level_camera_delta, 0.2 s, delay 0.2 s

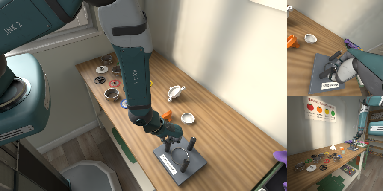R 105 613 333, 0 100 0, 100 0 3, 9, tips 16 29 125, 15 61 125, 7 45 69. Camera 718, 0 72 69, 100 0 0

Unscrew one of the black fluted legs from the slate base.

R500500500500500500491t495512498i504490497m500500499
